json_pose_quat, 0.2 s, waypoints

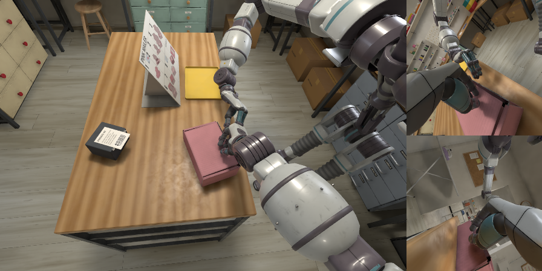R 482 -134 891, 50 66 -56, -35 75 56, 8, tips 21 44 153, 30 72 155, 6 72 154. L 545 -42 926, 29 -20 -94, 44 90 -6, 7, tips 21 -44 153, 29 -71 154, 6 -72 155. Base. Camera 774 295 1574, -21 -52 -83, -96 29 6
{"right": {"position": [0.482, -0.134, 0.891], "rotation": [0.315, -0.076, 0.880, 0.347], "gripper": 0.008, "thumb": [0.021, 0.044, 0.153], "index": [0.030, 0.072, 0.155], "middle": [0.006, 0.072, 0.154]}, "left": {"position": [0.545, -0.042, 0.926], "rotation": [0.167, 0.216, 0.960, -0.067], "gripper": 0.007, "thumb": [0.021, -0.044, 0.153], "index": [0.029, -0.071, 0.154], "middle": [0.006, -0.072, 0.155]}, "base": [0.000, 0.000, 0.000]}

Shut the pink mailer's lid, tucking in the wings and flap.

{"right": {"rotation": [0.317, -0.078, 0.880, 0.346], "thumb": [0.021, 0.043, 0.153], "middle": [0.006, 0.073, 0.155]}, "left": {"position": [0.544, -0.043, 0.910], "index": [0.030, -0.074, 0.155], "middle": [0.006, -0.072, 0.154]}}
